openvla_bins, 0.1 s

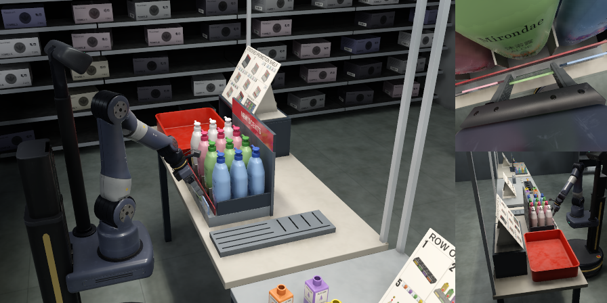R -123 147 1885, 48 75 46, 31 34 -89, 79. Base. Camera 1799, -1 -90 -43

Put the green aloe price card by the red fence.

129 129 128 129 127 132 155 128 128 128
